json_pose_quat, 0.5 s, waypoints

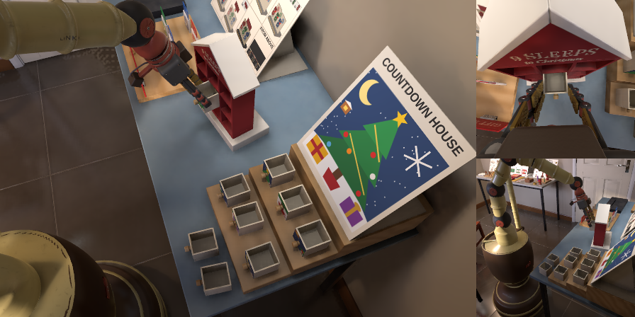R 594 283 936, 40 6 -92, 17 -99 0, 51. Base. Camera 474 -325 1639, 18 48 -86, 94 -35 0
{"arm": {"position": [0.594, 0.283, 0.936], "rotation": [0.015, -0.975, -0.082, -0.204], "gripper": 0.051}, "base": [0.000, 0.000, 0.000]}

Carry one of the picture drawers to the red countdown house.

{"arm": {"position": [0.604, 0.284, 0.937], "rotation": [0.018, -0.977, -0.096, -0.189], "gripper": 0.041}}
